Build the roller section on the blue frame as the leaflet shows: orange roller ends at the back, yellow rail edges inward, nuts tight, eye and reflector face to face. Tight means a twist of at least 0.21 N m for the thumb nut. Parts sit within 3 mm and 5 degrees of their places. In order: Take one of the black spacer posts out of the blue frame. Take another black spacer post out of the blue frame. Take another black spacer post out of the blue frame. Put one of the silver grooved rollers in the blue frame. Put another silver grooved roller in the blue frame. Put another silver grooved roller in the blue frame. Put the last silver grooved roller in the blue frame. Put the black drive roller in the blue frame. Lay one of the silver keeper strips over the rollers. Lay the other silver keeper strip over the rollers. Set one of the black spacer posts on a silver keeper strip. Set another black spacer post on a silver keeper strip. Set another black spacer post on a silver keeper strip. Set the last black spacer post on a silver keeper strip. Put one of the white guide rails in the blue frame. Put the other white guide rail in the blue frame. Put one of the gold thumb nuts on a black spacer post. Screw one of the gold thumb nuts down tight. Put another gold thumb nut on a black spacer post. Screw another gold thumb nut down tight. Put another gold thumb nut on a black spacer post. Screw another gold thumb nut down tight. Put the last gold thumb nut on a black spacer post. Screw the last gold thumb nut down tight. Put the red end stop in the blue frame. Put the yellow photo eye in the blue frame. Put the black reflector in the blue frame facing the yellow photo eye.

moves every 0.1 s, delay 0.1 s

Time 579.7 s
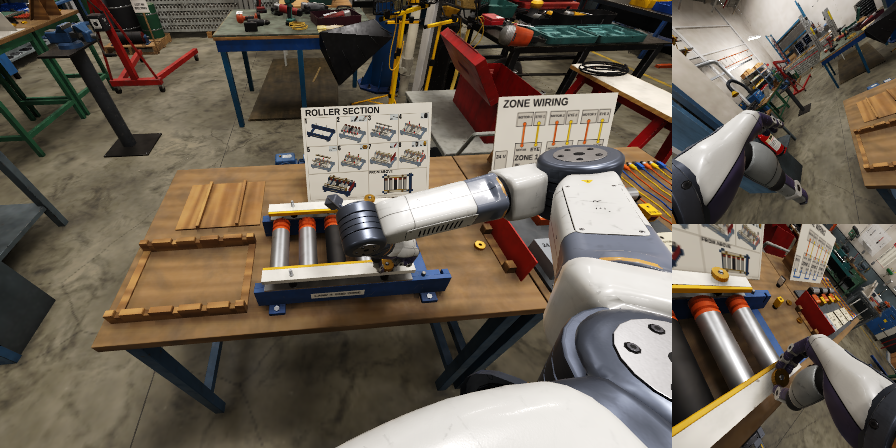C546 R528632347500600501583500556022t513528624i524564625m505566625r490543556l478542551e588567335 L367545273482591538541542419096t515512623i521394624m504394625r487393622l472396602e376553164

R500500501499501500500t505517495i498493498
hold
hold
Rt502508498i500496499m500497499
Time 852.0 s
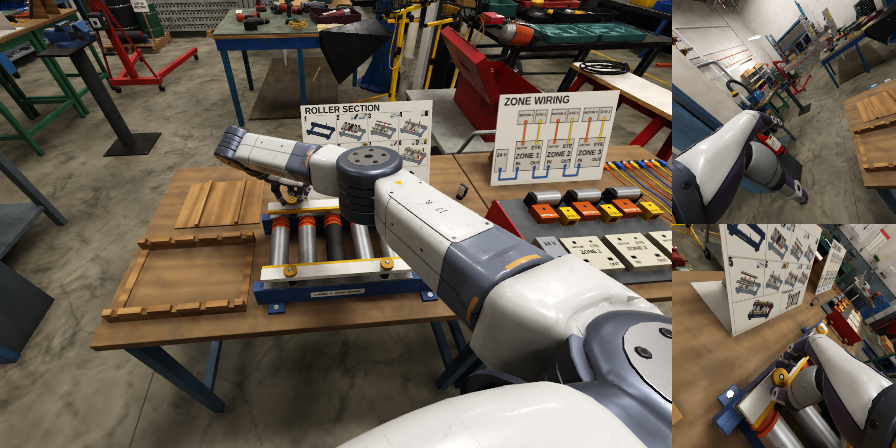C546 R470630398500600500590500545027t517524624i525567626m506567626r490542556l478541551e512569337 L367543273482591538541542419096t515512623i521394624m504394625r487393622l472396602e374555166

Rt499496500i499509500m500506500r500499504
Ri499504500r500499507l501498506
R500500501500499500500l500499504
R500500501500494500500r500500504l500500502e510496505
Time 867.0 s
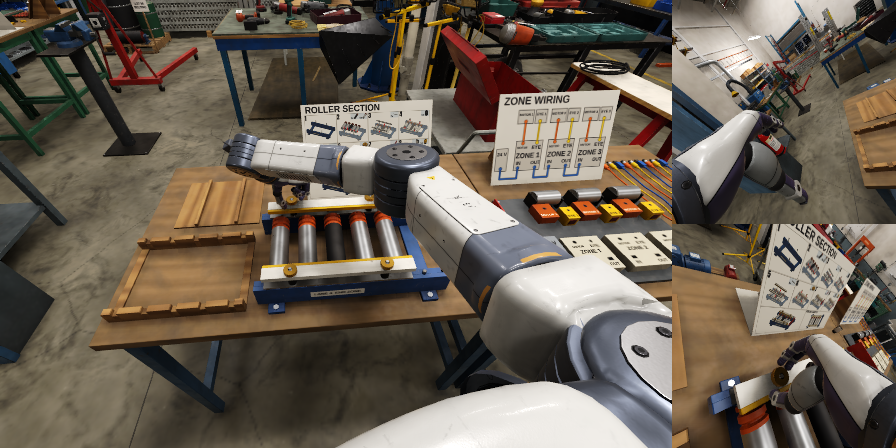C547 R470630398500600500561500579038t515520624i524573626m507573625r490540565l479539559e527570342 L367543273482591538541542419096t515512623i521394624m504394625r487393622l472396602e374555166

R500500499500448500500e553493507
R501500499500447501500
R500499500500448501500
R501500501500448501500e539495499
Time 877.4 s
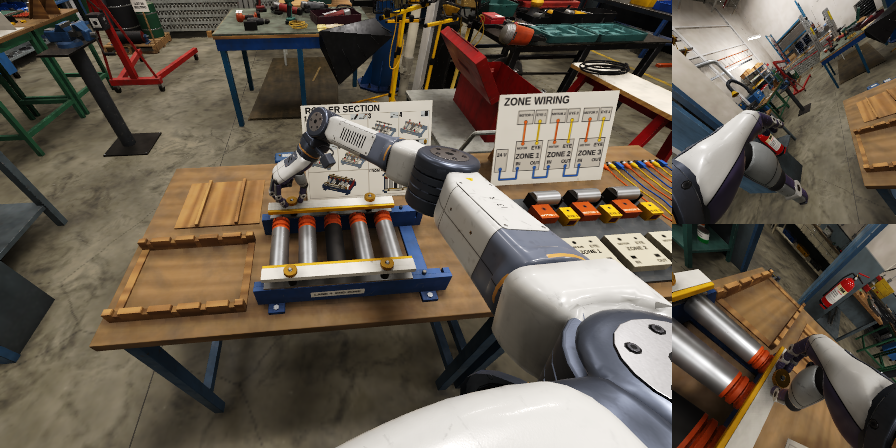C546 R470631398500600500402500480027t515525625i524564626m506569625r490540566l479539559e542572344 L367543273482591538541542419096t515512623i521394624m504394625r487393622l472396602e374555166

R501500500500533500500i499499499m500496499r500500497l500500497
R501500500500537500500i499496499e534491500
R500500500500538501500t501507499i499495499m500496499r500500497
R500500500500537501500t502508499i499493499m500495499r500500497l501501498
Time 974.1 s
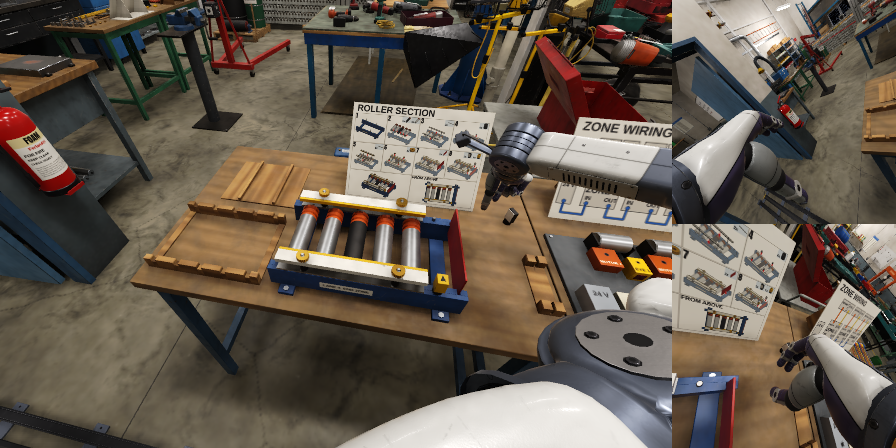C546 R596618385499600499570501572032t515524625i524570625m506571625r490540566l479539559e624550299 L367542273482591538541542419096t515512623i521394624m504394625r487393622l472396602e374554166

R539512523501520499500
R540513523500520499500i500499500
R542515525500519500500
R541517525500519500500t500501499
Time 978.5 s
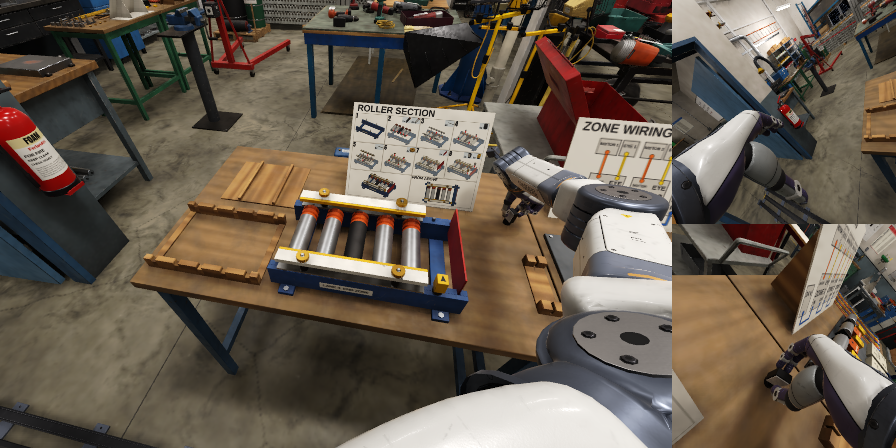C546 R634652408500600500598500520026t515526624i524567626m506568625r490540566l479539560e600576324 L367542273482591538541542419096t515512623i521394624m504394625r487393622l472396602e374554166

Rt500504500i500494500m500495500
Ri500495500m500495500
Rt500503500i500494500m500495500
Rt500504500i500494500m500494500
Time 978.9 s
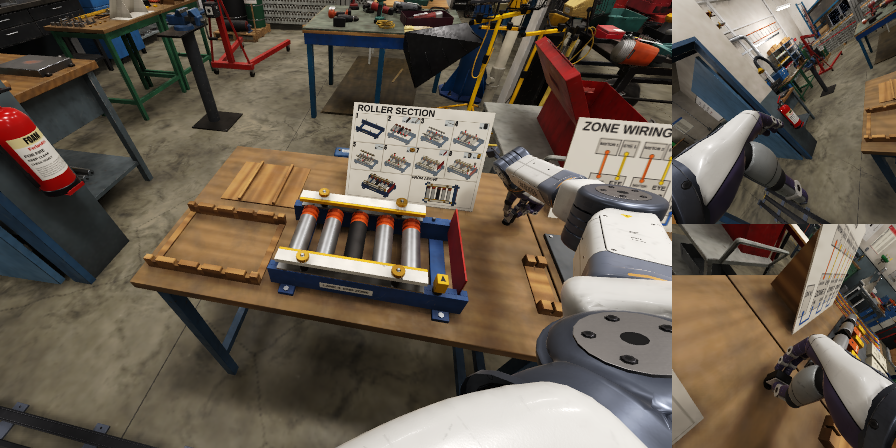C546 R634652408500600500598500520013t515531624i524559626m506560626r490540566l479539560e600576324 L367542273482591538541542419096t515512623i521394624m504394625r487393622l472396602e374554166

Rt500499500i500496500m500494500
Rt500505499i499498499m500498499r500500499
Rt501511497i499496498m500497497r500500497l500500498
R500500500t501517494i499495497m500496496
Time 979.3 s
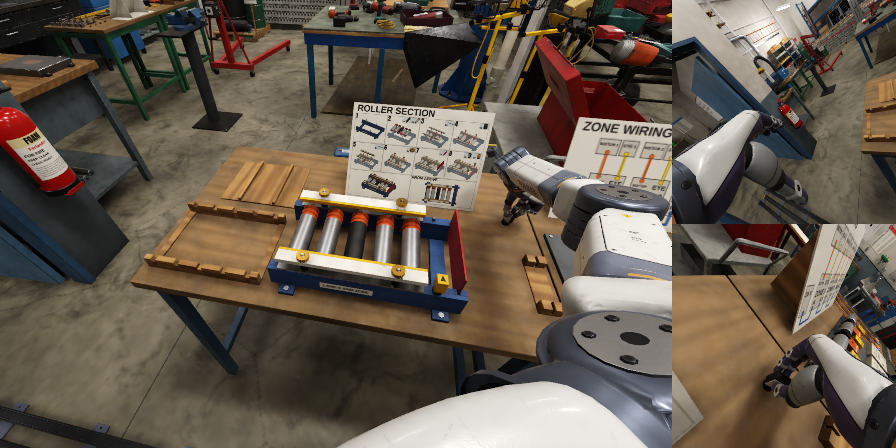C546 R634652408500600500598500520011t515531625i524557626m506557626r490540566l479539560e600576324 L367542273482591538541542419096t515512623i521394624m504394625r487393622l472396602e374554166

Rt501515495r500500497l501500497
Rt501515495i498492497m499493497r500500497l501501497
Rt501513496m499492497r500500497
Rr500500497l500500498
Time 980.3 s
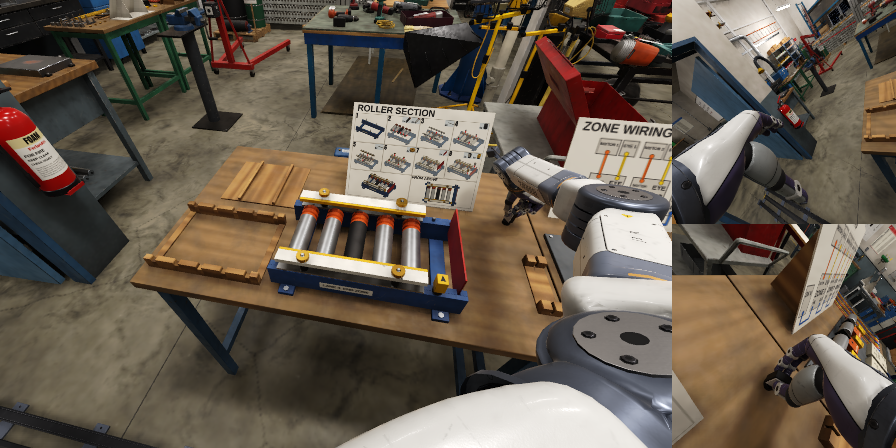C546 R634652408500600500598500520009t515533624i523557625m506557625r490541557l478541553e600576324 L367542273482591538541542419096t515512623i521394624m504394625r487393622l472396602e374554166

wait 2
Rr499501499
hold
R501499500
R501496500
R501491500
R500484500
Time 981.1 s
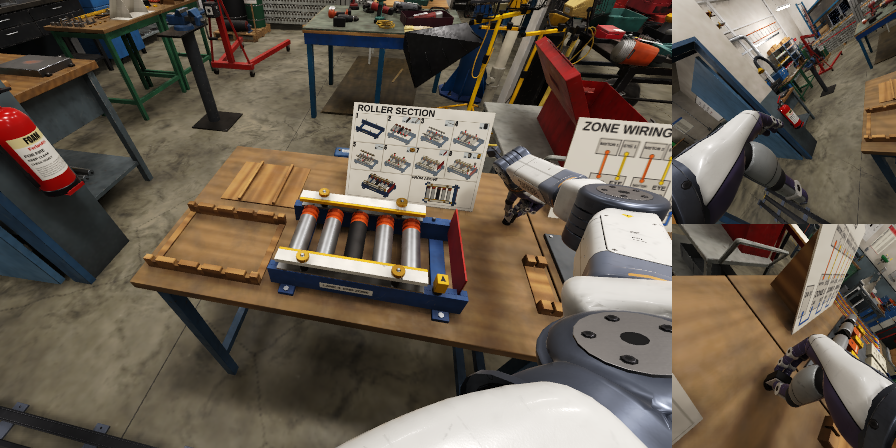C547 R634651408500600500598500520009t515533624i523557625m506557625r490542556l478542551e600576324 L367542273482591538541542419096t515512623i521394624m504394625r487393622l472396602e374554166

R499477499
R495469498500498500500
R491462496500496500500
R487455495500494501500
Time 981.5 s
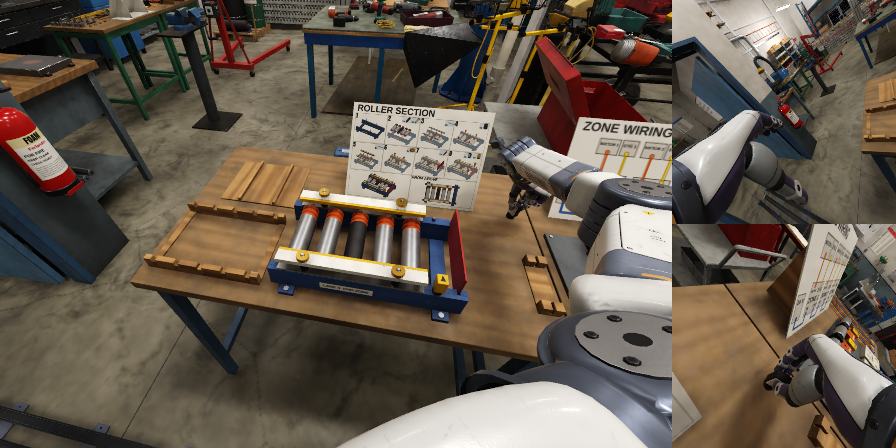C547 R633643407500600500598500520009t515533624i523557625m506557625r490542556l478542551e604571321 L367542273482591538541542419096t515512623i521394624m504394625r487393622l472396602e374554166

R482451494500491501500
R475453493500488500500
R469461492499485500500
R465476493499483500500
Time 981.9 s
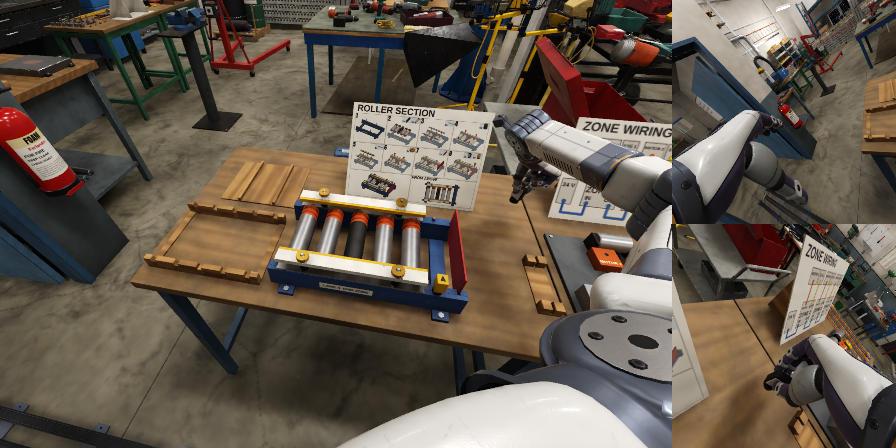C546 R626624405500600501595500532009t515533624i523557625m506557625r490542556l478542551e613563315 L367542273482591538541542419096t515512623i521394624m504394625r487393622l472396602e374554166

R464488493499481501500
R463496494500480501500
R464497493500480501500
R464498492500481500500
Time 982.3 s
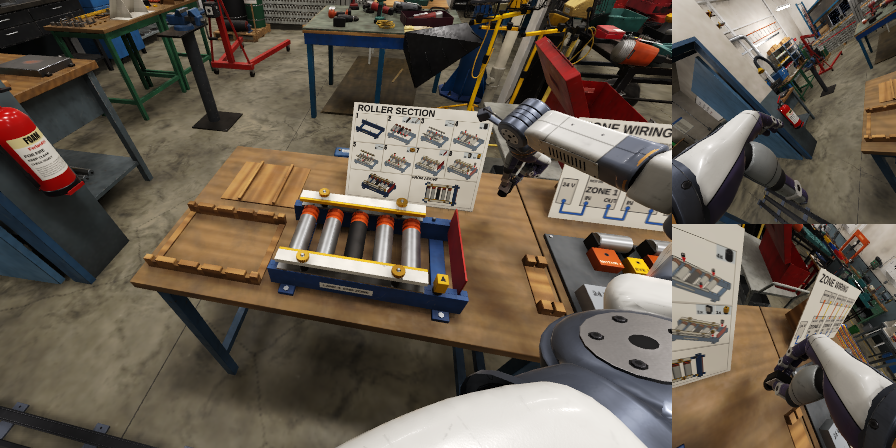C547 R612618402500600500584500554009t515533624i523557625m506557625r490542556l478542551e617558309 L367542273482591538541542419096t515512623i521394624m504394625r487393622l472396602e374554166

R465497491500481500500
R464498491500481501500
R464498491500480501500
R465499491500480500500
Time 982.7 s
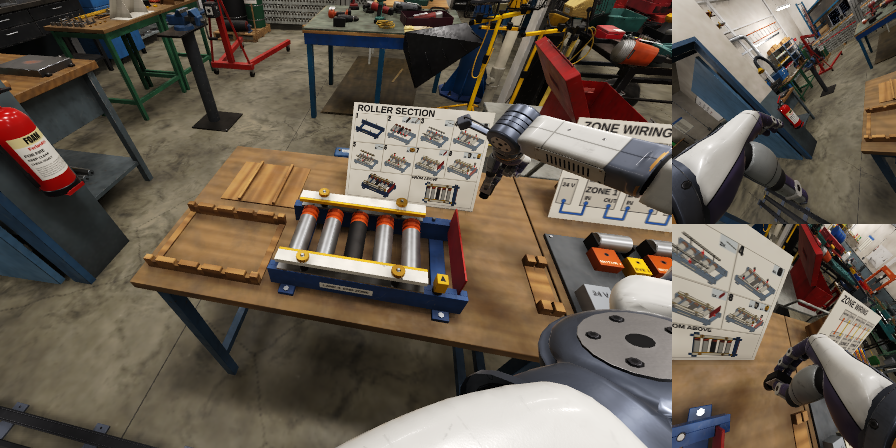C546 R600617400500600500569499572009t515533624i523557625m506557625r490542556l478542551e619556306 L367542273482591538541542419096t515512623i521394624m504394625r487393622l472396602e374554166

R465498491500481500500
R464498491499481500500
R463499492500481501500
R463504492500481500500
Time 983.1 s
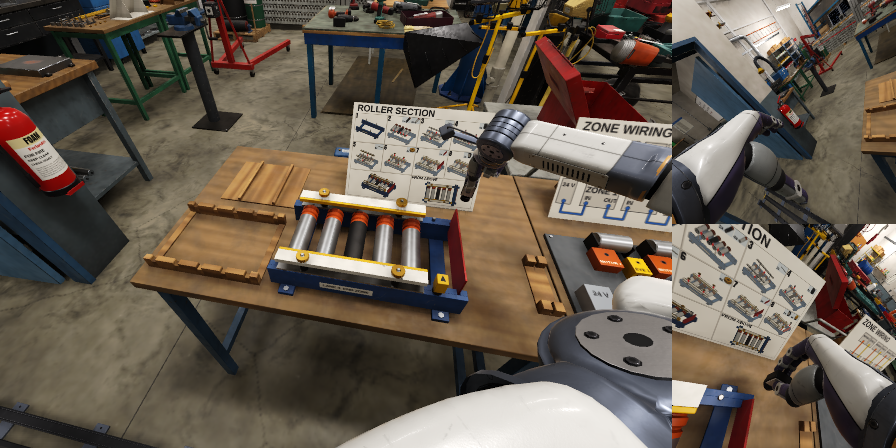C546 R586616396500600500548499588009t515533624i523557625m506557625r490542556l478542551e620555305 L367542273482591538541542419096t515512623i521394624m504394625r487393622l472396602e374554166

R465511493501483500500
R471522494502487500500
R480528496502492500500
R490527498
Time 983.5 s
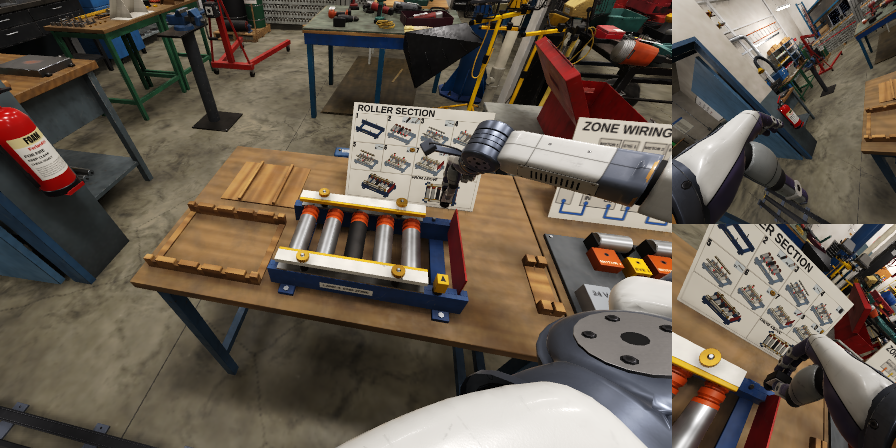C546 R570620393500600502523498597009t515533624i523557625m506557625r490542556l478542551e619556306 L367542273482591538541542419096t515512623i521394624m504394625r487393622l472396602e374554166

R498519500
R500513500
R500506500
R500502500
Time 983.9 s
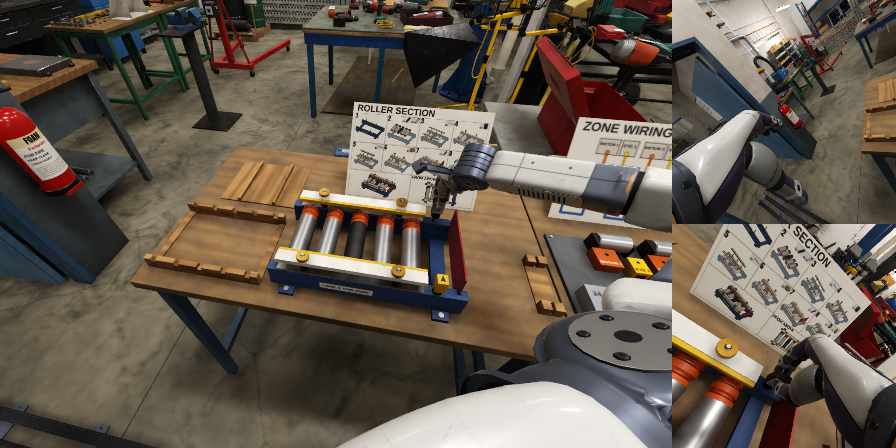C547 R568629392501600502520498598009t515533624i523557625m506557625r490542556l478542551e618559308 L367542273482591538541542419096t515512623i521394624m504394625r487393622l472396602e374554166

hold
hold
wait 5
R500501500
hold
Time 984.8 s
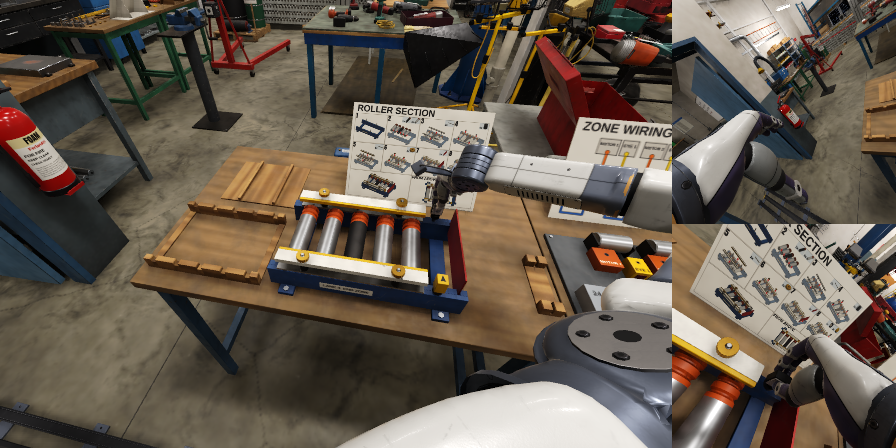C546 R568629392500600503520497598009t515533624i523557625m506557625r490542556l478542551e618559308 L367542273482591538541542419096t515512623i521394624m504394625r487393622l472396602e374554166

R500502500
R500502501
R500503501
R500503501
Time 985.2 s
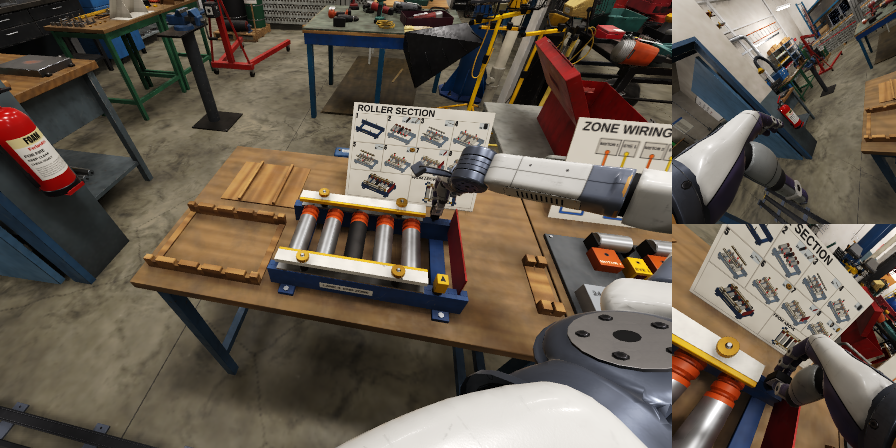C546 R568630392500600503520497598009t515533624i523557625m506557625r490542556l478542551e618559308 L367542273482591538541542419096t515512623i521394624m504394625r487393622l472396602e374554166

R500503500
R499502500
hold
R500501499500501500500
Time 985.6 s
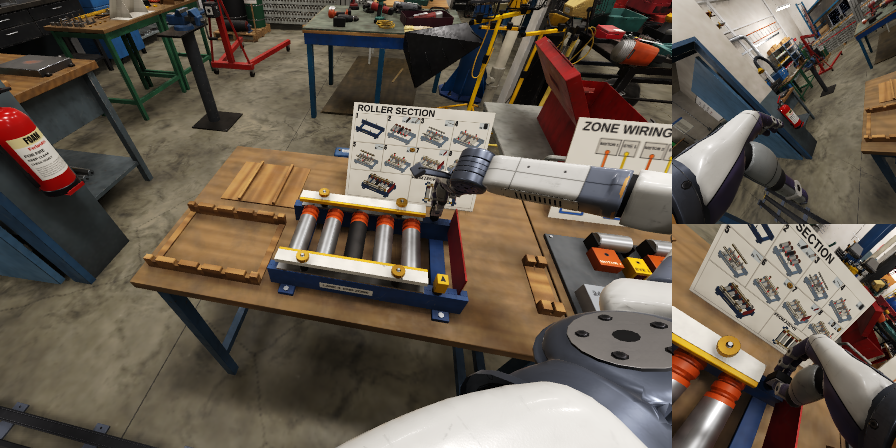C546 R568631393500600503520497598009t515533624i523557625m506557625r490542556l478542551e618560308 L367542273482591538541542419096t515512623i521394624m504394625r487393622l472396602e374554166

hold
hold
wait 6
R500501501t501518494r500501500
R499502501t501520493i499490497m500492497
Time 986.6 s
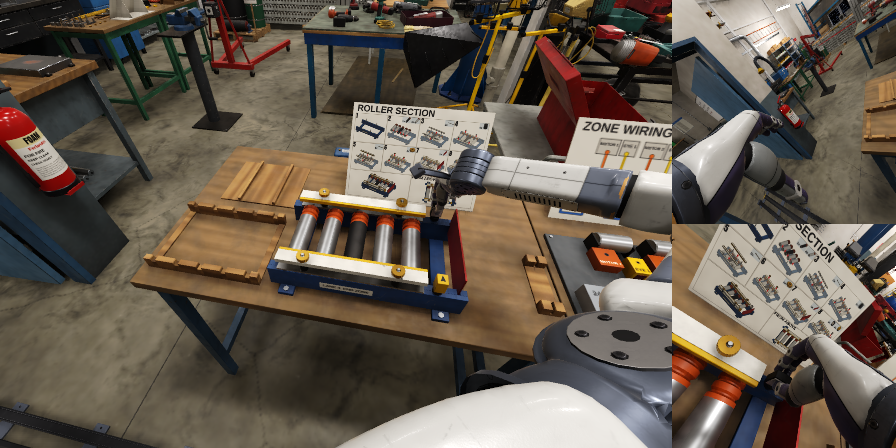C546 R568631392501600503521497598009t515533624i523557625m506557625r490542556l478542551e618560308 L367542273482591538541542419096t515512623i521394624m504394625r487393622l472396602e374554166

R499503501
R500503500t502520493m499491496
R500503500m499490495
R500503500
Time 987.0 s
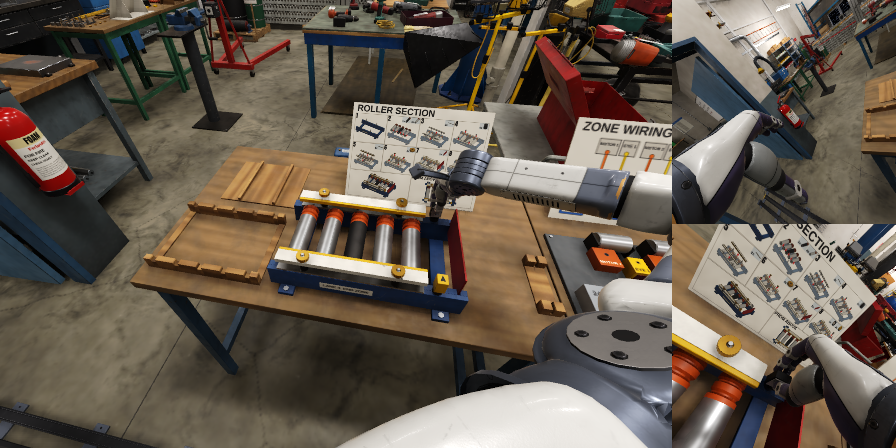C546 R568632393501600503521497598009t515534624i524556626m507558626r490543556l478542551e617560309 L367542273482591538541542419096t515512623i521394624m504394625r487393622l472396602e374554166

R499503500
R500504500
R500503500
R500504500
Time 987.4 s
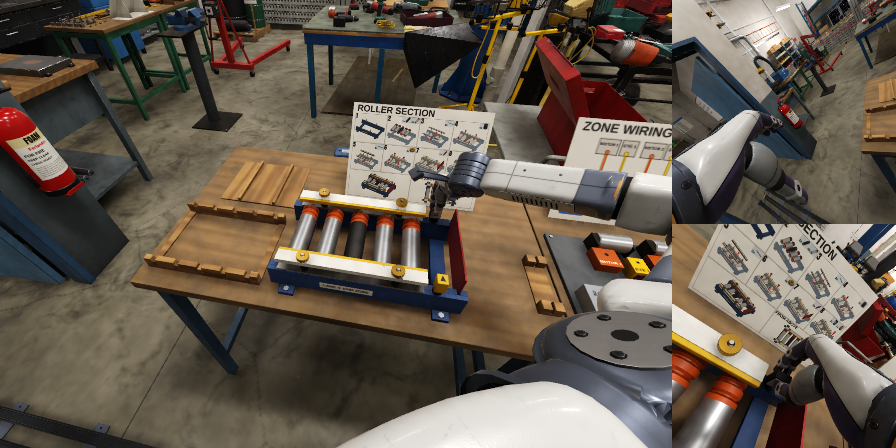C546 R568633393501600503521497598008t515533624i525556626m507557625r490543556l478542551e617561309 L367542273482591538541542419096t515512623i521394624m504394625r487393622l472396602e374554166

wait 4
Rt504520493m499491496
hold
hold
R499503500499502500500
R499502500499504500500
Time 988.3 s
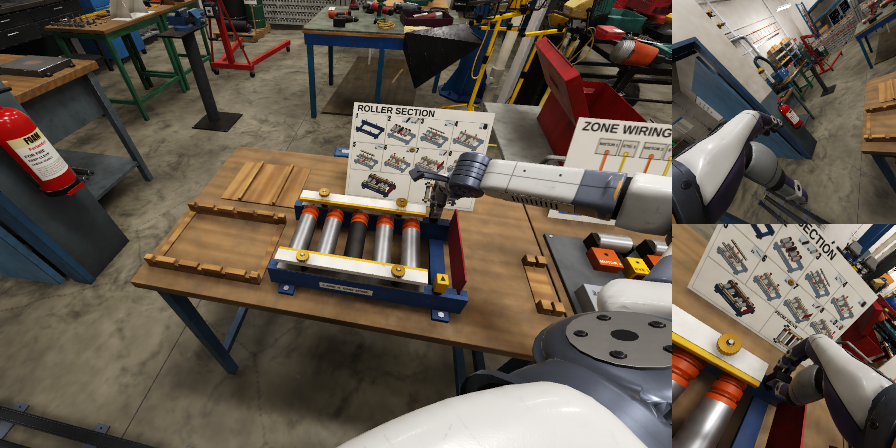C546 R568633393501600503521497598008t515533624i525556626m506557625r490543556l478542551e617561309 L367542273482591538541542419096t515512623i521394624m504394625r487393622l472396602e374554167

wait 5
Rt505521493m499490496
hold
hold
R499502500500503500500
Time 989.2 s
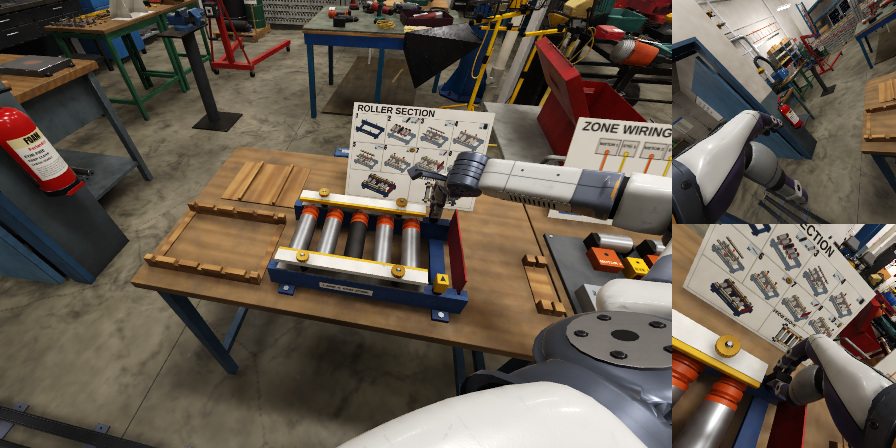C546 R568633393501600502524498597008t515533624i525556626m506558626r490543556l478542551e617561310 L367542273482591538541542419096t515512623i521394624m504394625r487393622l472396602e374554167

R500502500500505500500
R499502500500505500500
hold
Rt507521492i497491496
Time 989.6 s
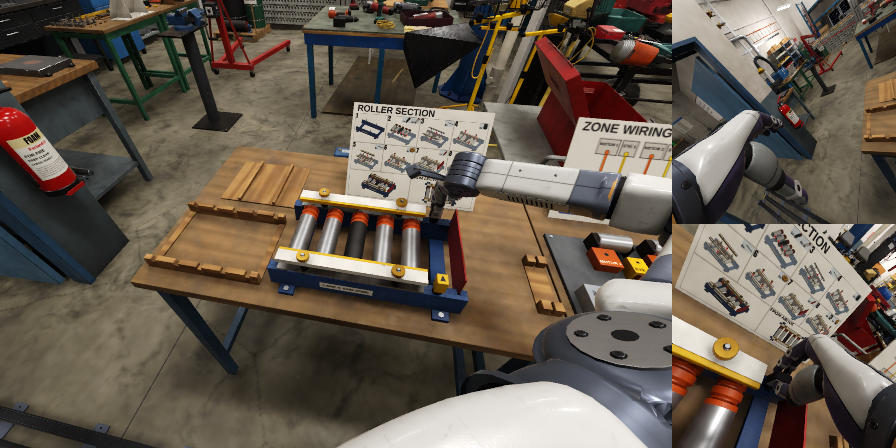C546 R568633393501600503529497596008t514533624i524556626m506558626r490543556l478542551e616562310 L367542273482591538541542419096t515512623i521394624m504394625r487393622l472396602e374554167

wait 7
R499502501499501500500
R499502501499503500500
hold
hold
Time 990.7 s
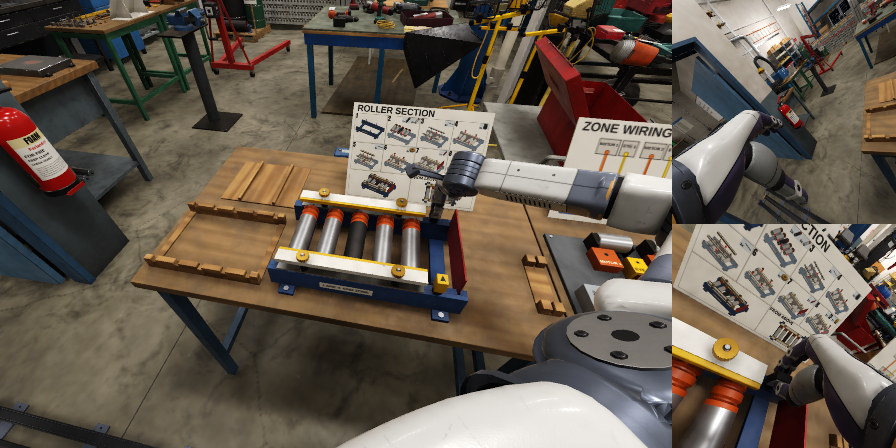C546 R568633393501600502531498595008t514533624i523556625m506558626r490543556l478542551e616562311 L367542273482591538541542419096t515512623i521394624m504394625r487393622l472396602e374554167

Rt509521493m499489495
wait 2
Rt505511497i499496499m500494498
R500502501t500500499i500501500m501500500
Rt500498500i500502500m500502500
Rt500498500i500502500m500503500
Ri500502500
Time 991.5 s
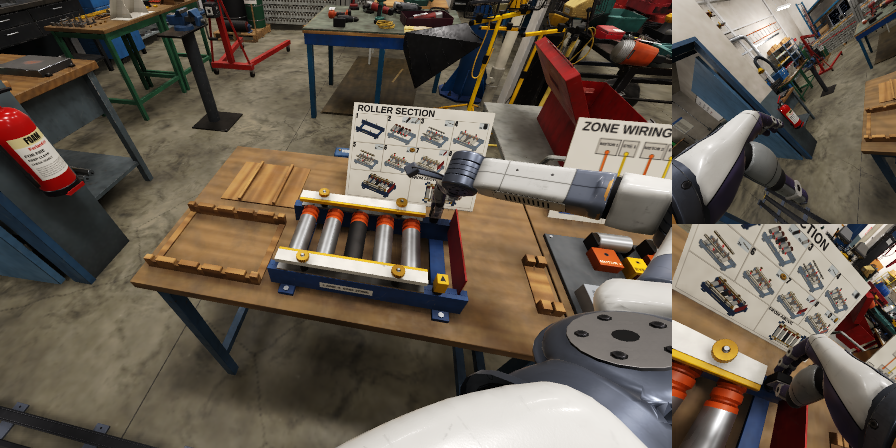C546 R568633393501600502532498595011t513532624i523556625m506559626r490543556l478542551e616563311 L367542273482591538541542419096t515512623i521394624m504394625r487393622l472396602e374554167

Rt501500500m500501500
Rt501496500i500506500m500504500r500499502l500499501
Rt502496500i500506500m500504499r500500504l501498505
Rt502497500r500499504l500499504
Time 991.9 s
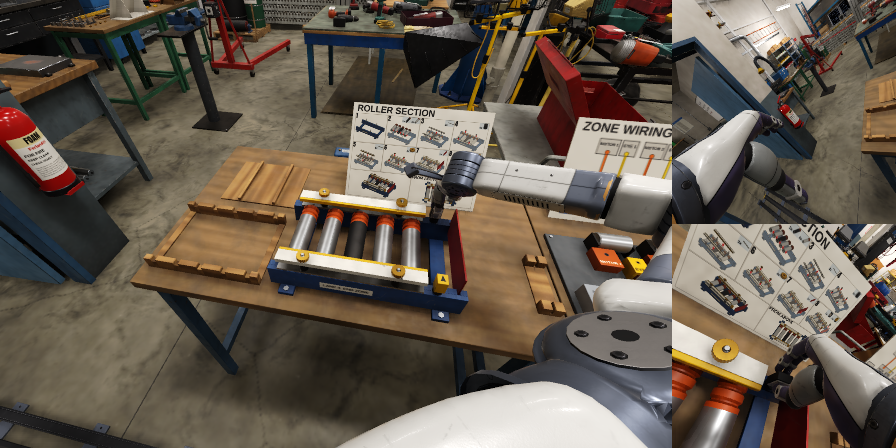C546 R568634393501600502532498595018t514529624i523561625m506563626r490542557l478541551e616563311 L367542273482591538541542419096t515512623i521394624m504394625r487393622l472396602e374554166

Rt501501500m500501499r500498506l501498504
R500499500t500498500i500505500m500504500r500498505l500499505
Rt500498500r500500503l501499504
Rt500496500i500505500m500504500r500500502
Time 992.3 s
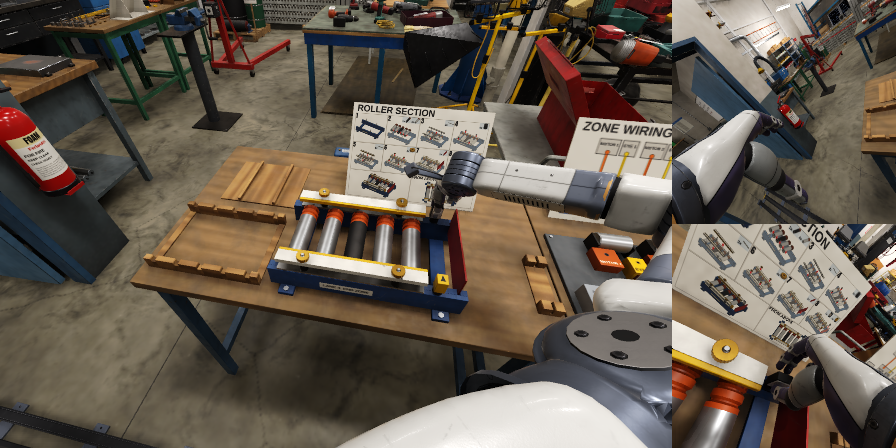C547 R568633393501600502532498595025t515527624i523566625m506567625r490540564l478539558e616563311 L367542273482591538541542419096t515512623i521394624m504394625r487393622l472396602e374554166

Rr500500502
Rl500500501
hold
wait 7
R501495499m500501500
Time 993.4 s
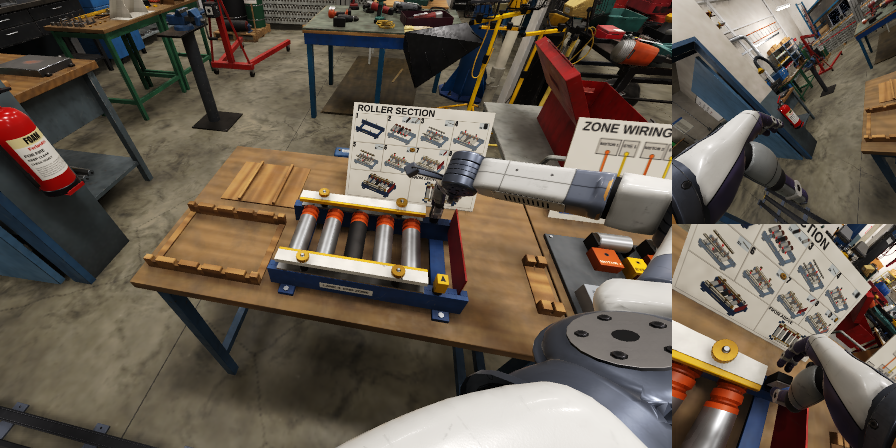C546 R568633393501600502532498595031t515524624i523570625m506570625r490541566l479539560e616563311 L367542273482591538541542419096t515512623i521394624m504394625r487393622l472396602e374554166

R501489499t500498500i500502500m500502500
R500482500
R499477500t500494500i500506500m500506500
R499470500t500494500i500506500m500506500
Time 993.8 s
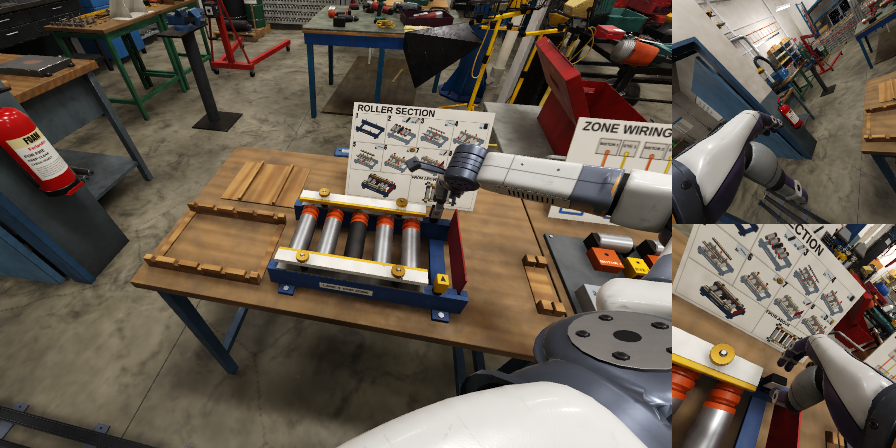C546 R568630393501600502532498595034t515522624i523571625m506571625r490541566l479539560e616561310 L367542273482591538541542419096t515512623i521394624m504394625r487393622l472396602e374554166

R499465499
R501460493t500488500i500511500m500511500
R503459485500499500500t500495500i500505500m500505500
R505465473t500487500i500513500m500513500
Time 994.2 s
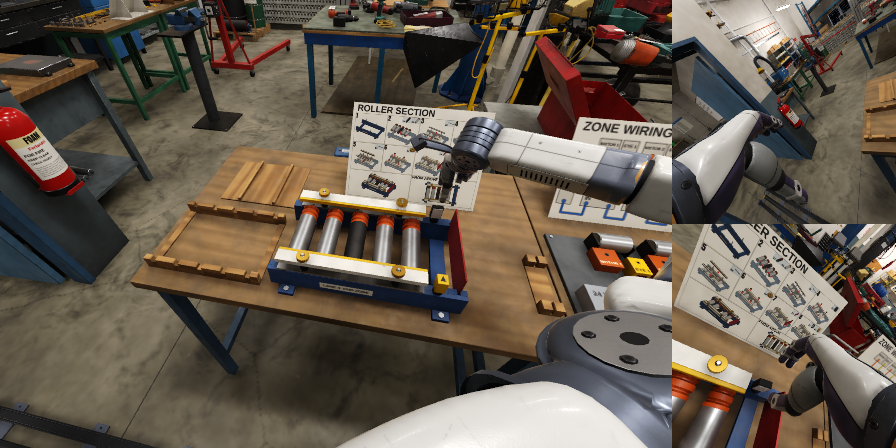C547 R568616392501600502532498595048t515515624i523579625m506579625r490541566l479539560e618558308 L367542273482591538541542419096t515512623i521394624m504394625r487393622l472396602e374554166

R505475463499498500500t500496500i500504500m500504500
R506481456499498501500t500488500i500511500m500512500
R507483452499497501500t500495500i500504500m500504500
R508484452t500489500i500511500m500511500e514473458
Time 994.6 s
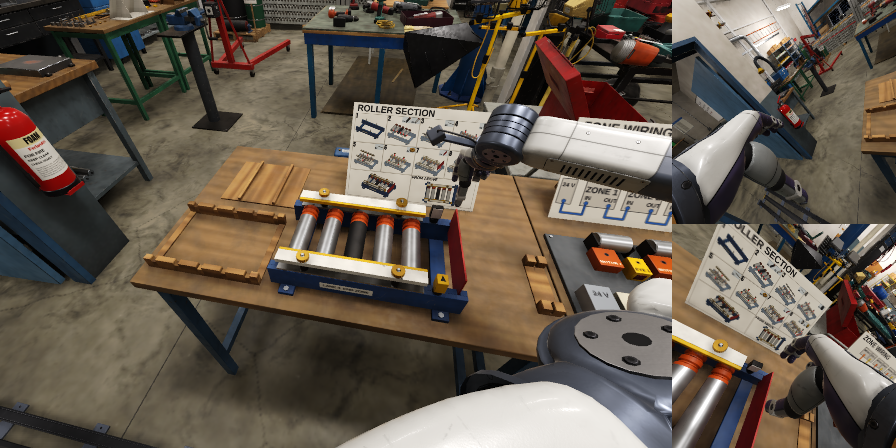C547 R570604376501600502529498596074t515503625i523591626m506592625r490541566l479539560e624549298 L367542273482591538541542419096t515512623i521394624m504394625r487393622l472396602e374554166

R508486454499498500500t500494500i500506500m500505500
R507486460498498501500t500491499i500506500m500509500
R506486465498498501500t500494499i500505499m500506500
R505488471499498500500t500494499i500506499m500507500
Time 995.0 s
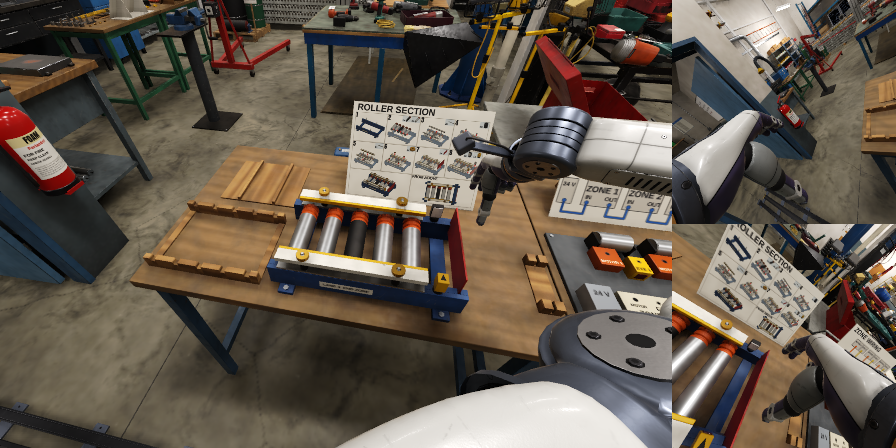C546 R573598361500600501527499596090t515494624i524599626m506599626r490541566l479539560e629537281 L367541273482591538541542419096t515512623i521394624m504394625r487393622l472396602e374554167

R504490476t501496499i500505499
R502492482499499500500
R501493488e502498486
R500496494
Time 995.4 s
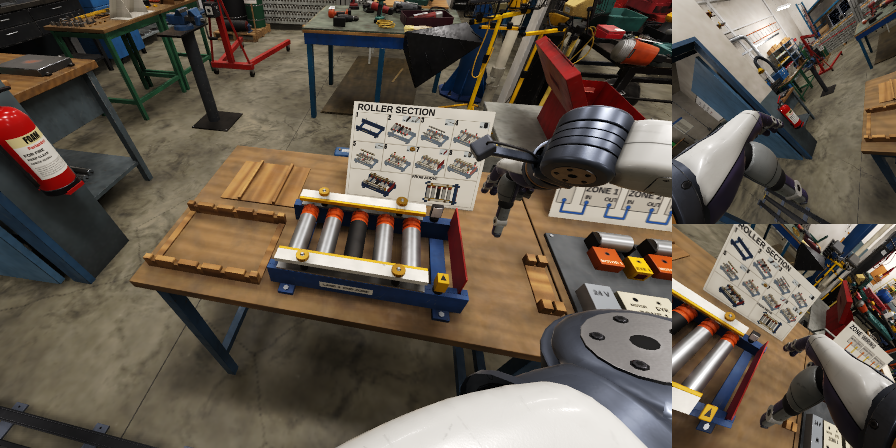C546 R574593350500600500525500597096t515488623i524606624m506606626r490541566l479539560e629532270 L367541273482591538541542419096t515512623i521394624m504394625r487393622l472396602e374554167

hold
hold
hold
hold
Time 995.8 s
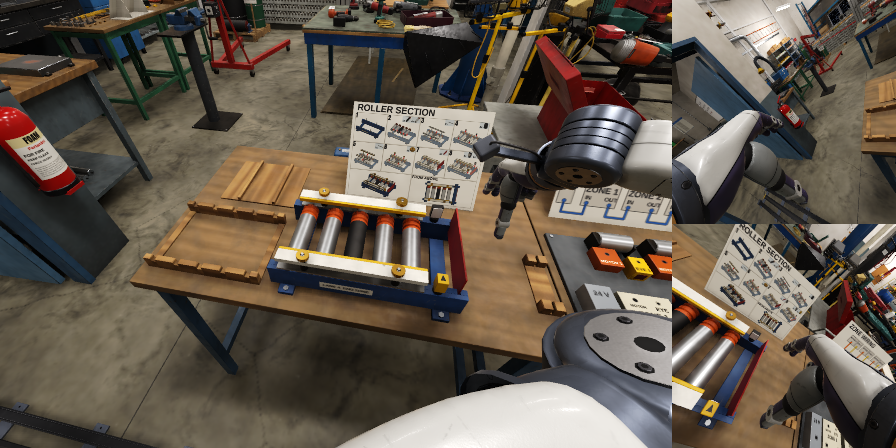C546 R574593349500600500525500597096t515488623i524606624m506606626r490541566l479539560e630532269 L367542273482591538541542419096t515512623i521394624m504394625r487393622l472396602e374554167

hold
hold
hold
hold
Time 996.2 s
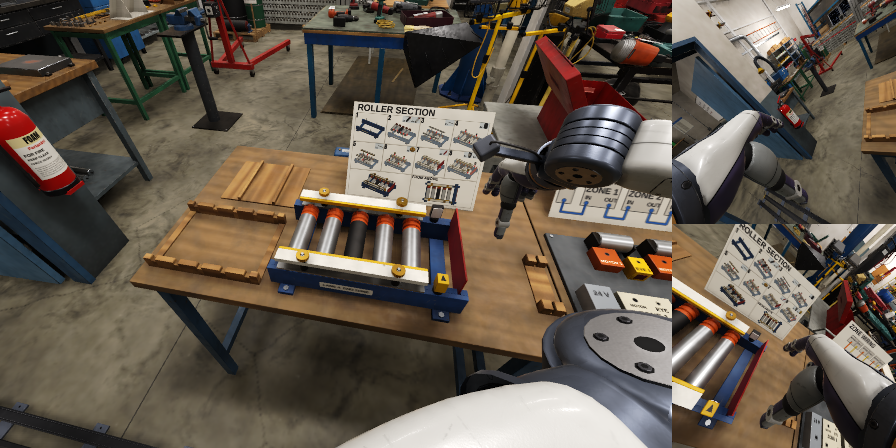C546 R574593349500600500525500597096t515488623i524606624m506606626r490541566l479539560e630532269 L367542273482591538541542419096t515512623i521394624m504394625r487393622l472396602e374554167

hold
hold
hold
hold
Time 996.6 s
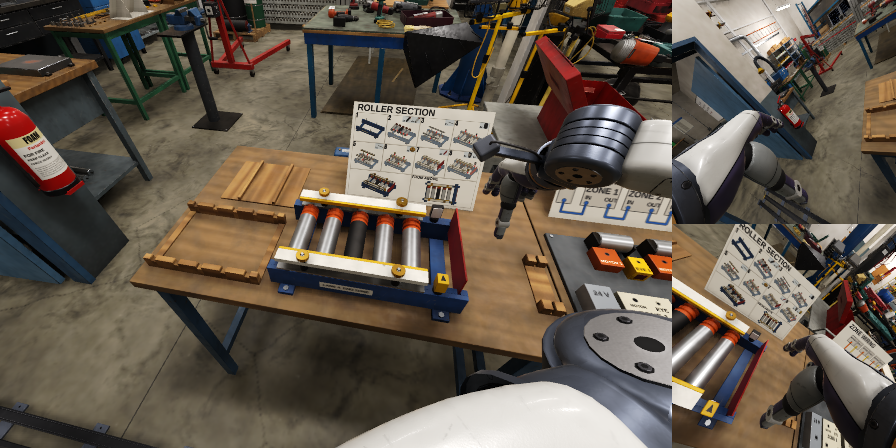C546 R574593349500600500525500597096t515488623i524606624m506606626r490541566l479539560e630532269 L367542273482591538541542419096t515512623i521394624m504394625r487393622l472396602e374554167

done
